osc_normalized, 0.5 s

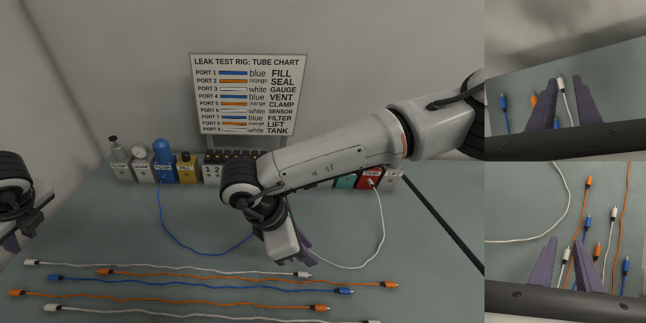R 384 -141 91, 4 -55 -83, -100 -7 0, 26. L 413 499 92, 11 52 -85, 98 -18 1, 26. Base. Head 0 38. Camera 156 0 518, 79 0 -62, 0 -100 0

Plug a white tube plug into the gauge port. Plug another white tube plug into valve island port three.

[-0.038, 0.033, -0.129, 0.004, 0.000, -0.158, 0.59, -0.043, 0.106, -0.108, 0.008, 0.009, 0.189, 0.59, 0.000, 0.000, 0.000, 0.000, 0.000]
